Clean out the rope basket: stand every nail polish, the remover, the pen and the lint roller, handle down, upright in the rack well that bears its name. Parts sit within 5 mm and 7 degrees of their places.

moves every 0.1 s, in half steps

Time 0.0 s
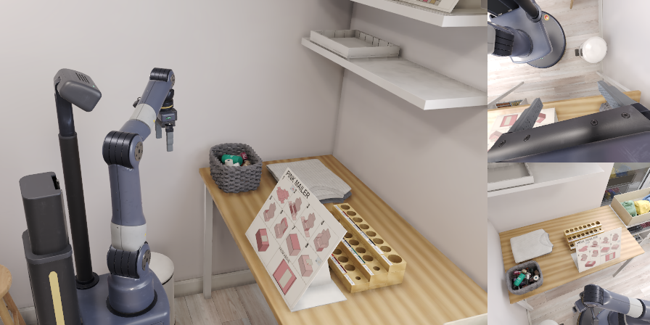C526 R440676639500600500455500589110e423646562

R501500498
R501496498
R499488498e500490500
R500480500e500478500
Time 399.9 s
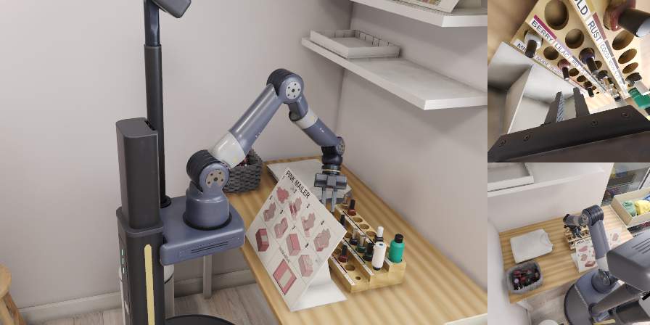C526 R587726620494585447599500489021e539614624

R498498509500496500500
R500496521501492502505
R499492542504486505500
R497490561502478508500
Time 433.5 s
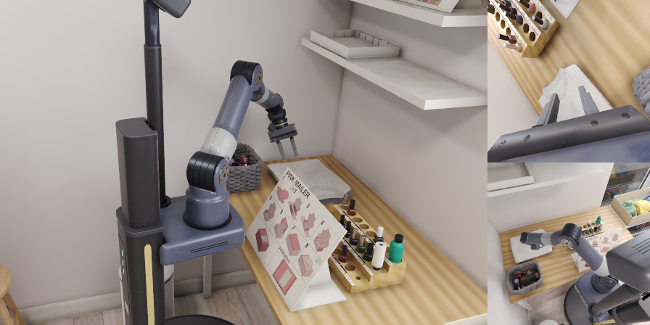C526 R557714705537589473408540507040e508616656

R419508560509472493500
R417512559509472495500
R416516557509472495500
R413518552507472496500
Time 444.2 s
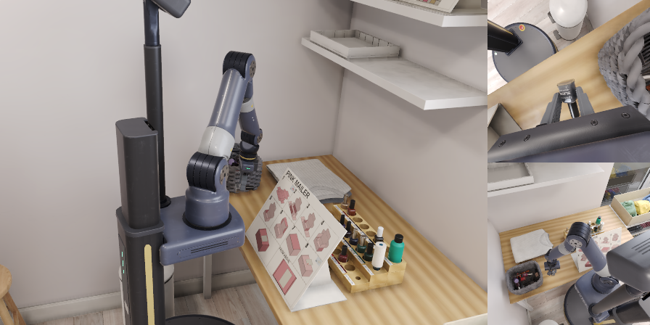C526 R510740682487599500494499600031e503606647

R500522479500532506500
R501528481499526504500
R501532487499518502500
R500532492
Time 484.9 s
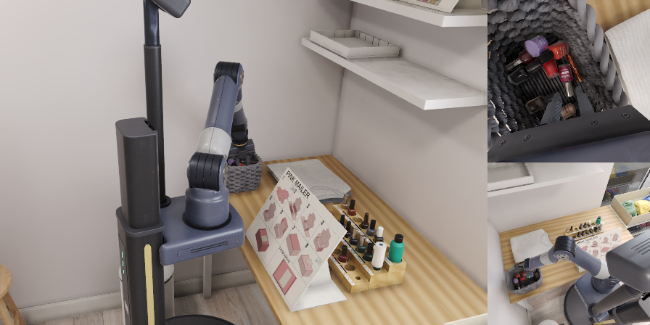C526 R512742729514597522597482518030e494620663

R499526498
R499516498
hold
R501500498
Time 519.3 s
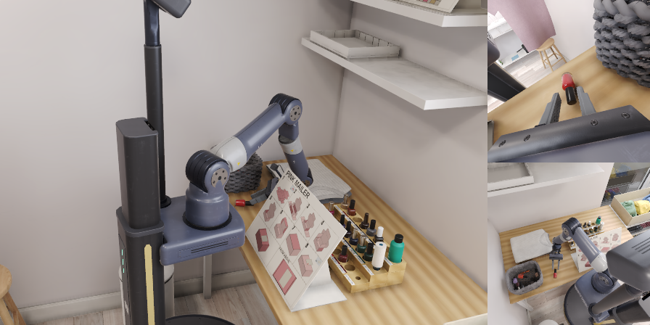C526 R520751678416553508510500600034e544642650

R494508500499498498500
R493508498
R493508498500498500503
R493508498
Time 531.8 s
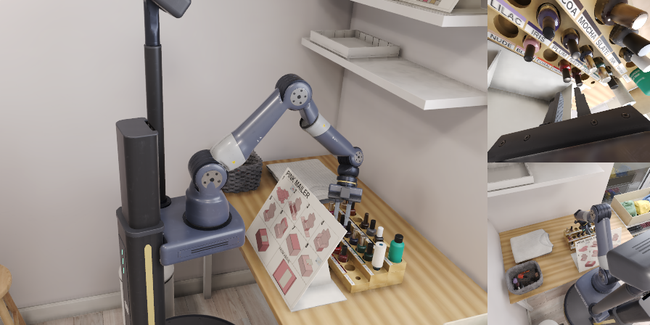C526 R594726598487585449597500476024e545615612

R504496530503484503500
R503496541504478505500
R503494555506472507500
R502492564507466509500
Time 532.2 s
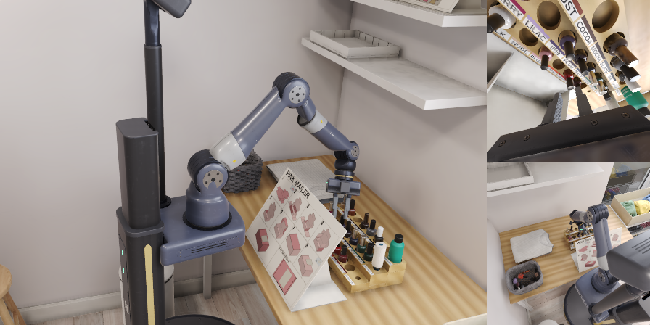C526 R595725609493586450600506495028e543615616

R500492565505464509500
R499492563505466509503
R495492564505466509500
R494492566505464509497
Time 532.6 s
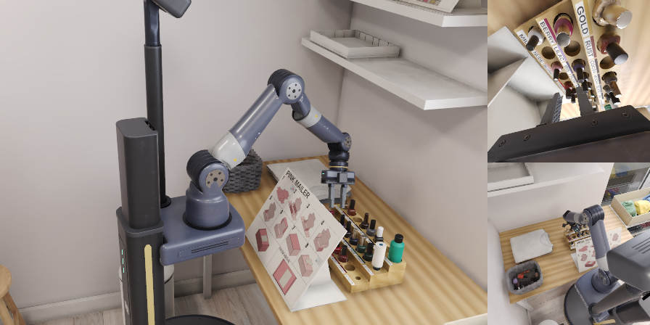C526 R594723624500587452597513522030e540614623

R493492564505466509500
R491492565505466509500
R488492566505464509500
R485492565505464509500
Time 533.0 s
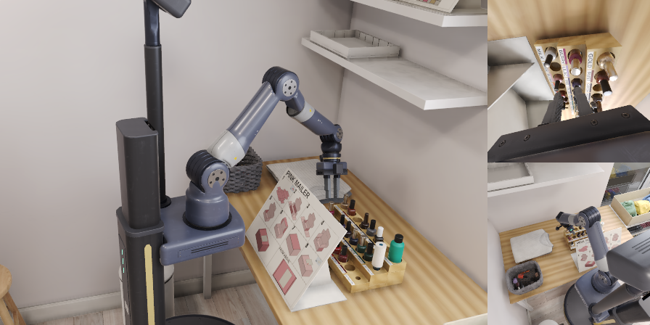C526 R592722639506589455586518548027e536614629

R485492563505466509500
R483490563503466510500
R480490562502466508500
R478490562502464508505
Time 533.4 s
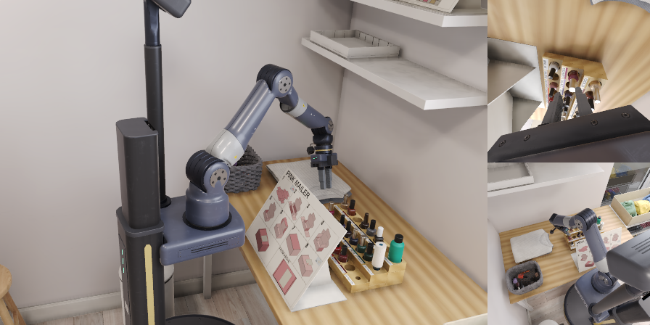C526 R589720653512590459569522569027e532613635

R476490561502464508500
R474490562502466508500
R472490562502466508497
R471490560502466508500
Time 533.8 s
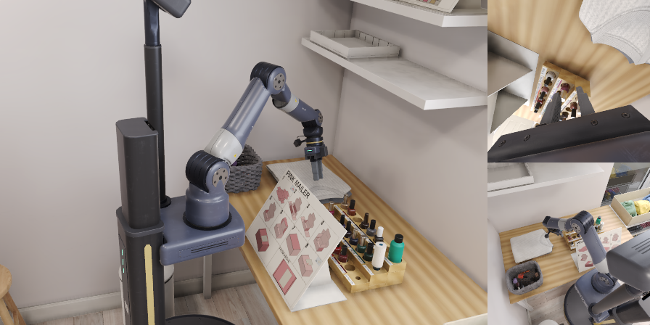C526 R583718667517592464547525585029e527613639

R468490557502464508500
R465490558500464508500
R464490556500464508500
R462490557500464508500
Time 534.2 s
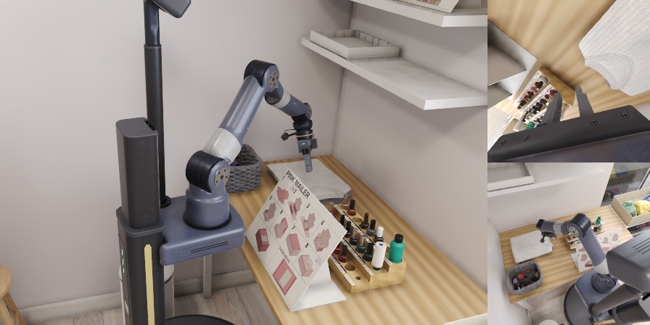C526 R575716680520593469520527594029e521612644

R460488555502464506500
R459490553502464506505
R457492554500466506500
R456494556500464506500
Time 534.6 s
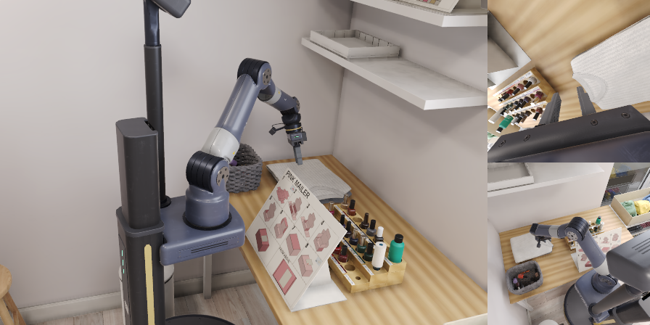C526 R566714693524594475492527596034e516612647

R453496553500464506500
R452496549500464506500
R452496549500464506500
R452498549499464504500
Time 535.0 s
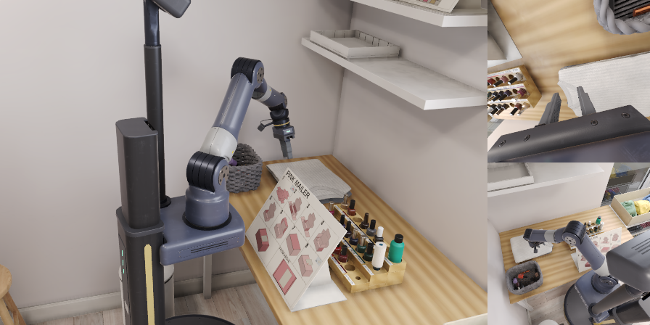C526 R556714705526595481465527590034e510612651

R450502550497466505503
R447504548498464507500
R447506546500464506495
R446506544499464504500
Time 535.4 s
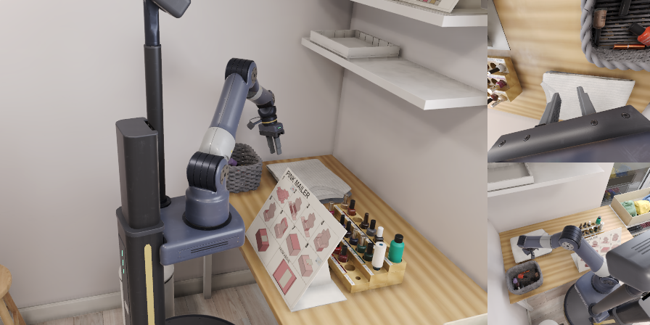C526 R544715716526596487441527576032e504614655

R442508544497464505500
R439512542497464505500
R437514543499464504500
R437514543499464504500
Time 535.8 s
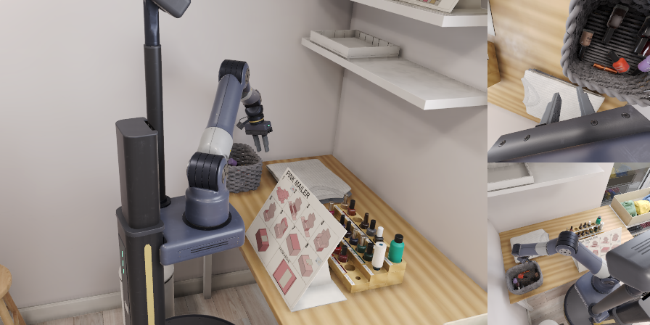C526 R531718726526596492422526556032e498616660

R436514539497464503500
R436516537497464503500
R435516535499466504500
R438520530499468502500
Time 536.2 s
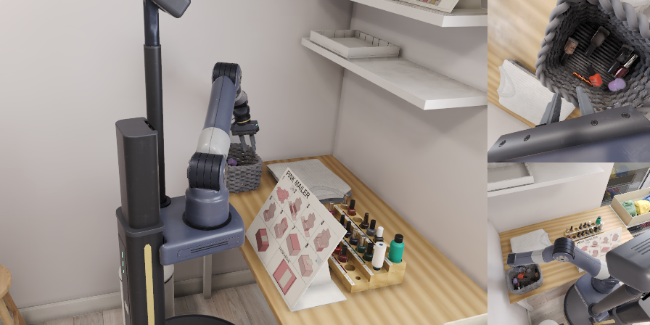C526 R517722734525597497409525533032e492620664

R447524526499472502500
R456530521499478502500
R468536513499484502500
R477542509499488502500
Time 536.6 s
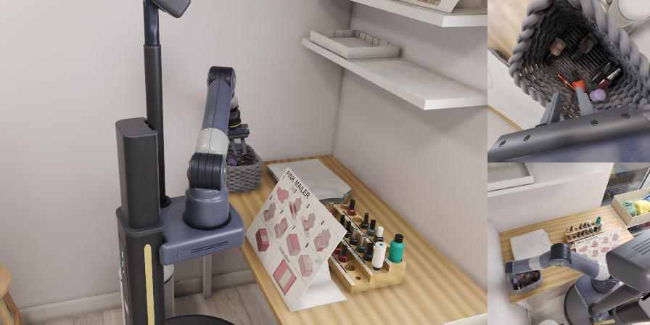C526 R508729738524597499405524518032e488625668

R490546503
R496550499500498500500
R499546498
R499540498
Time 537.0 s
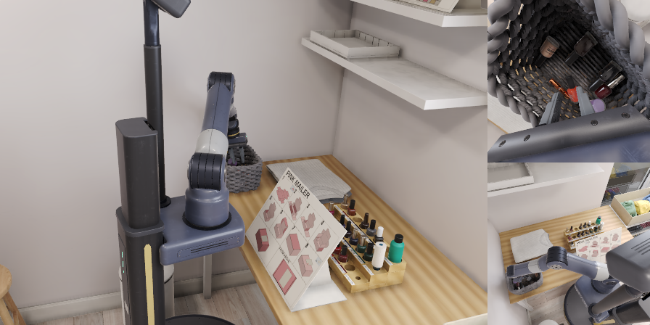C526 R507740739524597499404524516032e487631672

R499528498
R499514498
R499506498
hold
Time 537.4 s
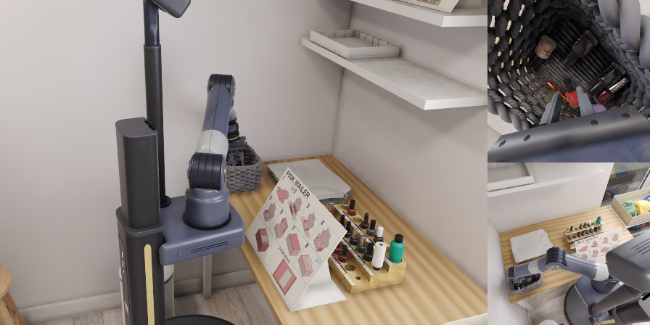C526 R507743739524597499404524516032e487633673

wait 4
R501498498
hold
hold
hold
R501500498
R501502498
R501504498499500498500
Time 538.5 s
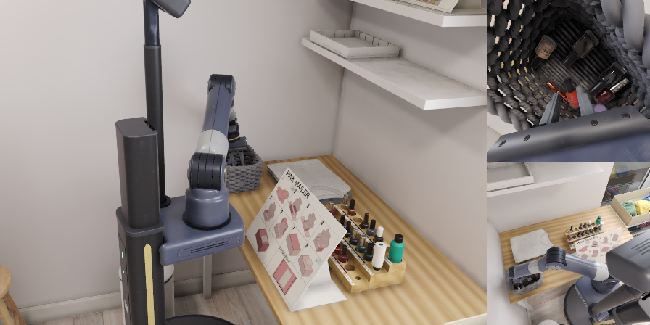C526 R507744739524597499404524516032e488633674

R503508497498498499500
R503510497498498499500
R503508497498500499500
R501508498498500499500
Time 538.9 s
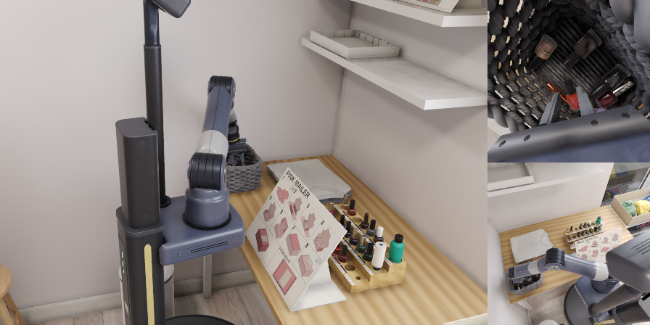C526 R508746739525597497404525515032e488635675

R501510498498500499500
R501510498498500499500
R502508499
R502508499499500498500
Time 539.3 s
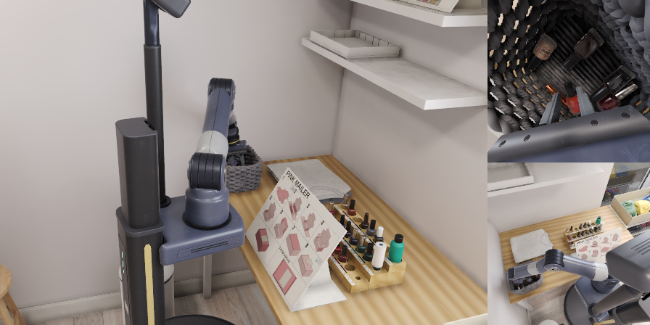C526 R508748739526596496405526514032e488638676

R501510498498500499500
R501510498
R504510499
R504508499
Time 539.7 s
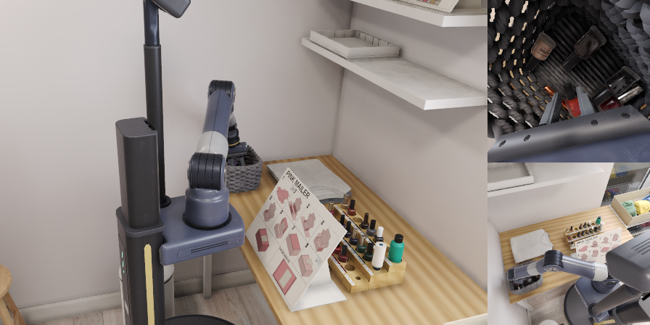C526 R509751739527596495405527514032e488640677

R503508497
R503508497
R503510497
R503508497
